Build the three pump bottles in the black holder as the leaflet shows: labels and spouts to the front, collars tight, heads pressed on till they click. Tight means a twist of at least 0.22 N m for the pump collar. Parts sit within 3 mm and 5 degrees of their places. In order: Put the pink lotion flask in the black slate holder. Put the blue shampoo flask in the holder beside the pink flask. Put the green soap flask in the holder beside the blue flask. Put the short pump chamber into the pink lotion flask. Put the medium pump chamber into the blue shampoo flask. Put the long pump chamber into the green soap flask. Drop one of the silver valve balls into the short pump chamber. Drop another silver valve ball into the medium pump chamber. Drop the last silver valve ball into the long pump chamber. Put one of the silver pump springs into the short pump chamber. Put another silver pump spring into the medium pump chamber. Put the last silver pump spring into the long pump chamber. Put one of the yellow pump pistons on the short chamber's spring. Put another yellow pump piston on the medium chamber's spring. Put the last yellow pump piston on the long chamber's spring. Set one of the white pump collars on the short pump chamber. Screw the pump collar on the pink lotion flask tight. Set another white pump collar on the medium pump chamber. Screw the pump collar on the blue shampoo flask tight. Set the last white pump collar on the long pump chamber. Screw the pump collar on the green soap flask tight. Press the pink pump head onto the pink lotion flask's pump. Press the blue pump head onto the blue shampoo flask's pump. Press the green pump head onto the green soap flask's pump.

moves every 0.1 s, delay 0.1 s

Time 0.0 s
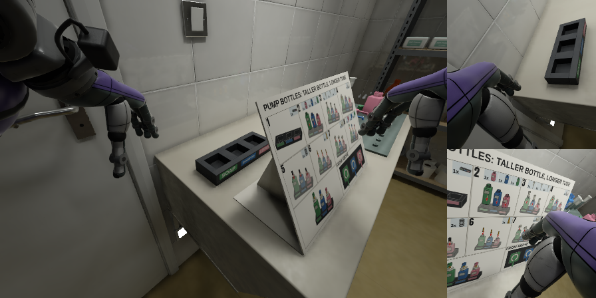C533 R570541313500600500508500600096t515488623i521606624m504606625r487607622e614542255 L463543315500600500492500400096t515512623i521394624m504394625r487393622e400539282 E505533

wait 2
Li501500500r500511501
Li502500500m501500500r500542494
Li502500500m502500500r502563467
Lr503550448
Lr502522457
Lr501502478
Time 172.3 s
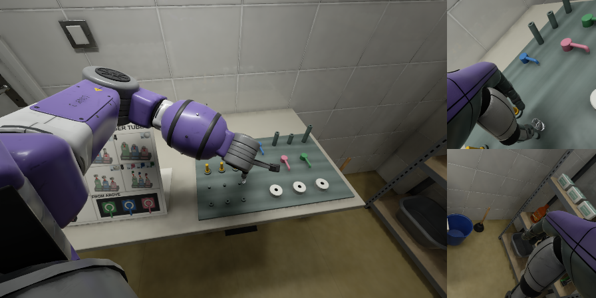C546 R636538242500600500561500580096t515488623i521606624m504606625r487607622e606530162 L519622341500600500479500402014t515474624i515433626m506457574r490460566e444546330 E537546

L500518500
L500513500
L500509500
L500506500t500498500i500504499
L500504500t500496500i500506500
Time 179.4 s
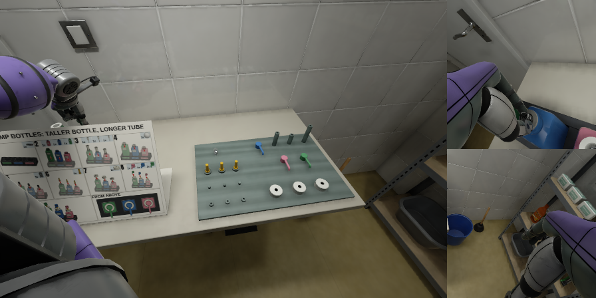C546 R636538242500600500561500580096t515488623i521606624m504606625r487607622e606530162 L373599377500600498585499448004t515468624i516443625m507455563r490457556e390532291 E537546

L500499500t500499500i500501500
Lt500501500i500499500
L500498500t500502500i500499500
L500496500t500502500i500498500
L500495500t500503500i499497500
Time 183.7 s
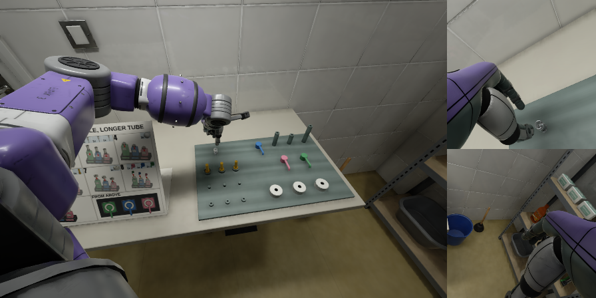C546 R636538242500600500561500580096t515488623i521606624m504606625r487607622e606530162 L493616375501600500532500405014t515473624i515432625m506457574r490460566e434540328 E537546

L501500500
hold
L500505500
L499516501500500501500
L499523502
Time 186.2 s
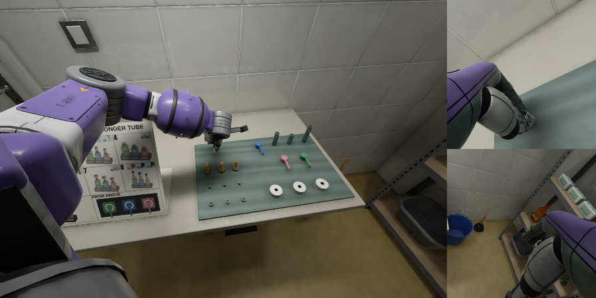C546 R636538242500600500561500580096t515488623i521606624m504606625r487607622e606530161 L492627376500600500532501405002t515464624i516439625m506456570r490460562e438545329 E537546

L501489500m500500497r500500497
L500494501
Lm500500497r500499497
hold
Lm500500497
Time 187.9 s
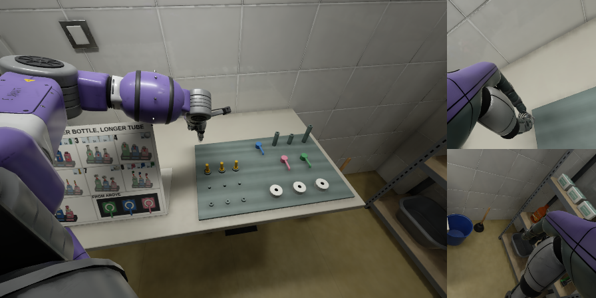C546 R636538242500600500560500580096t515488623i521606624m504606625r487607622e606530161 L475610376500600500538500407002t515464624i515439625m507455563r490456555e422538323 E537546

L453470499500494500500
L452472499500494500500
L451477499500493500500
L450480500500492500500
L447486499499492500500
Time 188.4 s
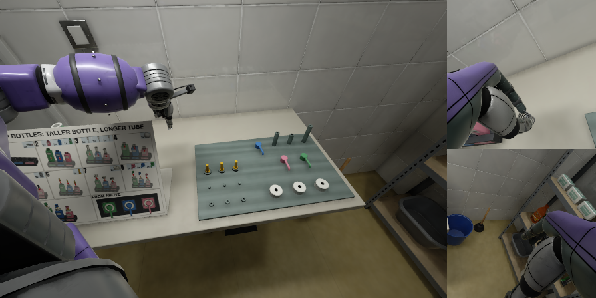C546 R636538242500600500561500580096t515488623i521606624m504606625r487607622e606530161 L449596375500600501549500413002t515464624i515439625m507455563r490456555e403533309 E537546

L446491499499493500500e478500472
Re500500500 L444494499500493500500e479502472
L445494499500492500500e483502473
L446494499500492500500e486501476
L446496499500492500500
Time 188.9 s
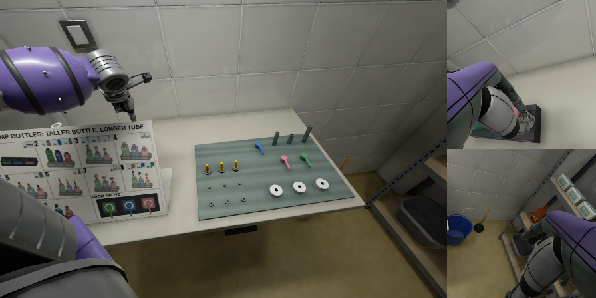C546 R636538242500600500560500580096t515488623i521606624m504606625r487607622e606529162 L419591375501600500561499421002t515464624i515439625m507455563r490456555e392533294 E537546

L447495499501492500500
L446496499500493500500
L445495499500493500500
L445495499500492500500
L446495499501492500500
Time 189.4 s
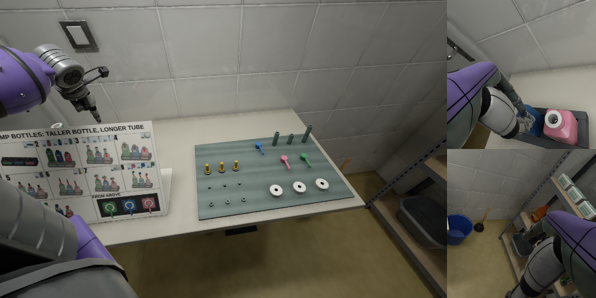C546 R636538242500600500561500580096t515488623i521606624m504606625r487607622e606529161 L392589374502600500571499429002t515464624i515439625m507455563r490456555e387533284 E537546

L445495499501493500500e498503494
L447495498500494500500e500504499
L448495498500494501500e501502502
L455496499500496501500
L466497500501498501500
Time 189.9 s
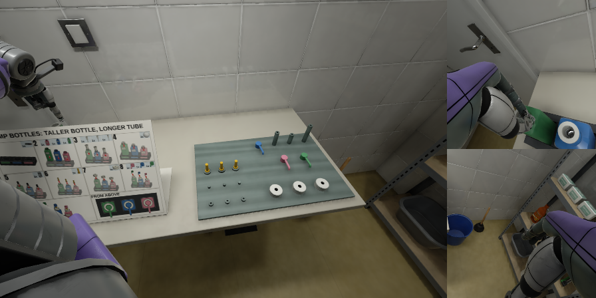C546 R636537242500600500560500580096t515488623i521606624m504606625r487607622e606530162 L359585373502600500580498440002t515464624i515439625m507455563r490456555e386533282 E537546

L481499500
hold
hold
hold
L500509500
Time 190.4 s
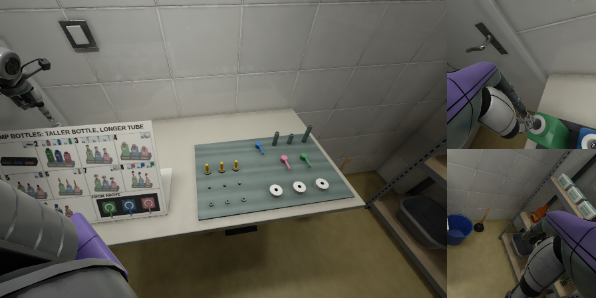C546 R636538242500600500561500580096t515488623i521606624m504606625r487607622e606529161 L352585373501600501580499441002t515464624i515439625m507455563r490456555e387533284 E537546

L500518501
L500518501500500501500
L500512500
L500509500
L500508500
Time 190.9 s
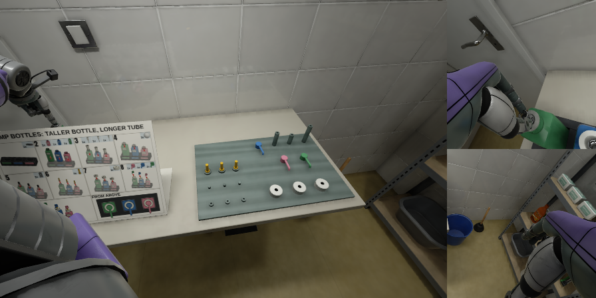C546 R636538242500600500561500580096t515488623i521606624m504606625r487607622e606529161 L352592374500600501580500441002t515464624i515439625m507455563r490456555e387534285 E537546

hold
hold
hold
Lt500494498i501506498
Lt500498500i500502500
L500499500t500501500i500499500
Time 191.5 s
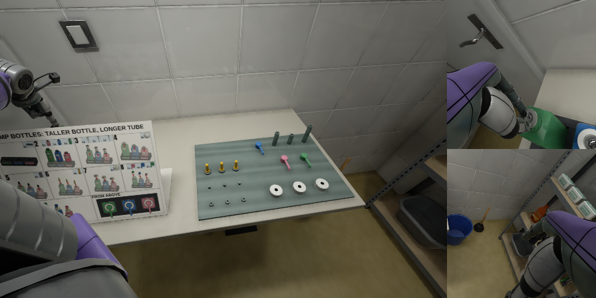C546 R636538242500600500561500580096t515488623i521606624m504606625r487607622e606529161 L352594374500600501580500441002t515465624i515439625m507455563r490456555e387534285 E537546

L500498500t500501500i500499500
L500496500t500502500i500498500
L500495500t500502500i500498500
L500496500t501506500i500496500m500500502r500501502
Lm500500504r500502505
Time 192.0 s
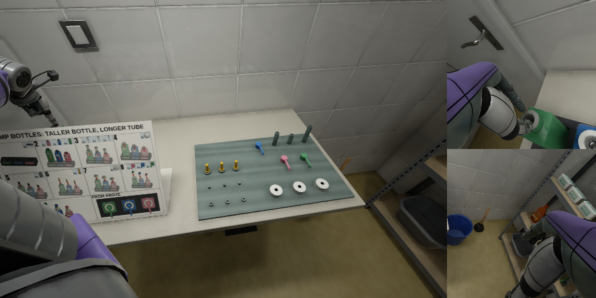C546 R636538242500600500561500580096t515488623i521606624m504606625r487607622e606529161 L352592374500600501580500441006t515467624i515436625m507455563r490456555e387534285 E537546

Lt500504500m500500505r500503506
Lm500502507r500502507
L502499500t500499500i500502500m499501508r500501506
L514494502500501500500t500494499i500504499m499500505r500500503
L528489504500502500500t500499500i500502500r500500502
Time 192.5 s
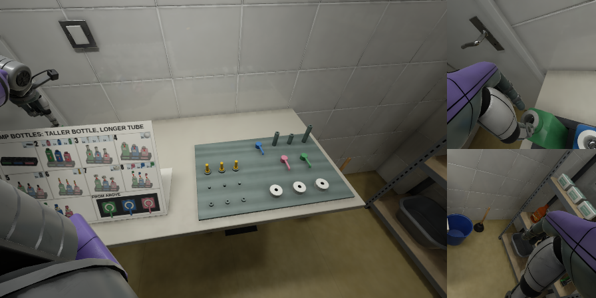C546 R636538242500600500561500580096t515488623i521606624m504606625r487607622e606529161 L353591374500600501580500440011t515472624i516434625m506457573r490460565e387534285 E537546

L541492505500505500500m500500501
L548500506500507499500e499502497
Re500500500 L553505506500509499500e500503500
L553506505500510500500e502500505
L554506503499510500500e503501507
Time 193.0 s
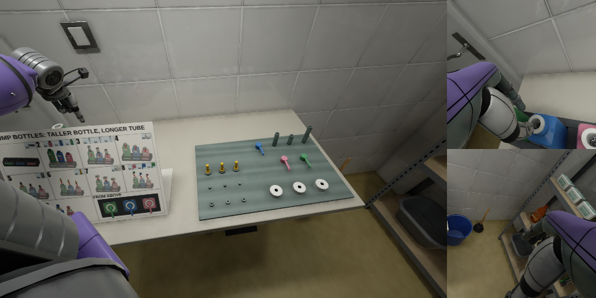C546 R636538242500600500561500580096t515488623i521606624m504606625r487607622e606529161 L378591377500600501572501431010t515471624i516435625m506457574r490460566e387534284 E537546

L553502503500510499500
L554501502500511499500
L552502500499510500500
L553501499499510500500
L552500498500510500500
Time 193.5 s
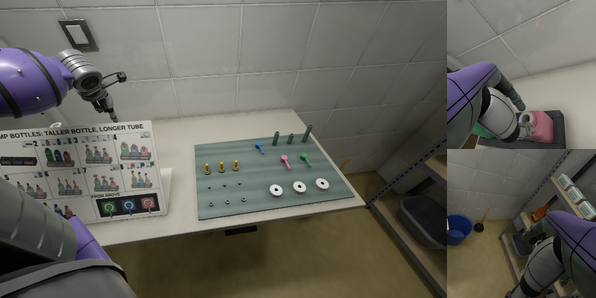C546 R636537242500600500561500580096t515488623i521606624m504606625r487607622e606530162 L407591377500600501558501418010t515471624i516435625m506457574r490460566e388532288 E537546

L554500497500511500500
L553501496499511499500
L552501495499510499500
L553501494500510500500
L552501493500511500500
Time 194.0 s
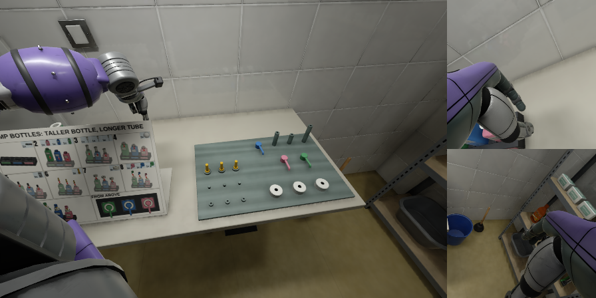C546 R636538242500600500561500580096t515488623i521606624m504606625r487607622e606530162 L433591375501600500542500409010t515471624i516435625m506457574r490460566e393532296 E537546

L552503492500511500500
L551506491500510500500
L550510491499510500500
L549513490499510500500e522502524
L549516489500511499500e524500523
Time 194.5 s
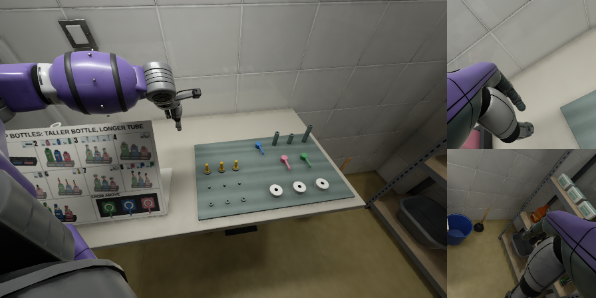C546 R636538242500600500561500580096t515488623i521606624m504606625r487607622e606530162 L465595370500600500522500402010t515471624i516435625m506457574r490460566e403533309 E537546

L549517488500511499500
L548518487500510500500
L548518486500510500500
L548518486500510500500
L546517486500508500500
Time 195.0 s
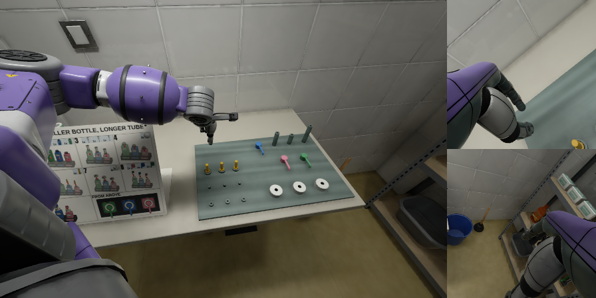C546 R636538242500600500561500580096t515488623i521606624m504606625r487607622e606530162 L492605363500600500502500400010t515471624i516435625m506457574r490460566e419535322 E537546

L546517484500507500500e538507517
L540515486500505499500e535506513
L529511490500503499500
L516506494
L505501498
